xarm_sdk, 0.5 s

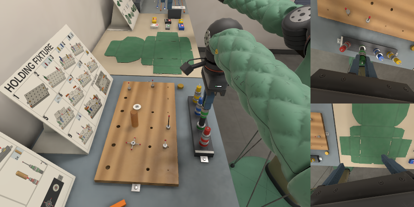R 528 -612 273, 0 0 -100, 0 -100 0, 110. L 542 -52 125, 0 0 -100, -26 -97 0, 17. Base. Camera 798 336 516, -17 -72 -67, -98 22 1
right.set_servo_cartesian([528.3, -611.9, 272.8, -179.9, 0.2, 0.0])
right.set_gripper_position(850)
left.set_servo_cartesian([541.5, -52.3, 125.2, -179.8, -0.1, -15.1])
left.set_gripper_position(129)
base.move(0.0, 0.0, 0.0)

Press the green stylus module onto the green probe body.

right.set_servo_cartesian([528.0, -612.0, 273.4, -179.8, 0.2, 0.0])
left.set_servo_cartesian([541.2, -52.2, 123.6, -179.8, 0.0, -15.1])
left.set_gripper_position(260)
